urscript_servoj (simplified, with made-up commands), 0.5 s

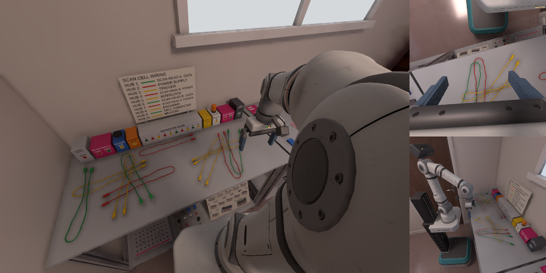R joints 28 -13 127 0 66 -28, 331 -131 321, -1 -1 -100, -1 100 0, 110. Torso joints 572. Base. Camera 14 142 726, 69 -16 -70, -22 -98 1
servoj([0.4863, -0.2338, 2.2190, 0.0002, 1.1602, -0.4952])
rq_move(0)
set_torso([0.572])
set_base([0.000, 0.000, 0.0000])

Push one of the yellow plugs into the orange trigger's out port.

servoj([0.4657, -0.2324, 2.2176, -0.0047, 1.1581, -0.4639])
set_base([0.037, 0.002, 0.1660])
